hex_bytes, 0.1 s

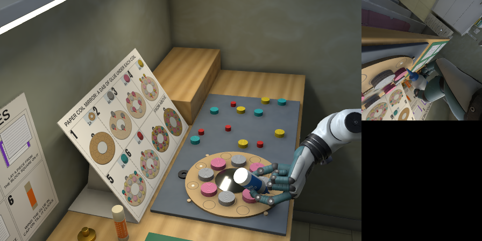R 129 605 674, -97 19 12, -3 41 -91, 28, tips 15 23 124, 23 66 125, 7 67 125, -10 42 56, -22 42 51. Base. Camera 684, -4 53 85, 100 7 0

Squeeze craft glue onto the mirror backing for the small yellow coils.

7C57F381B8028918AEDAC800800800800800800800800800800800800800800800800800800
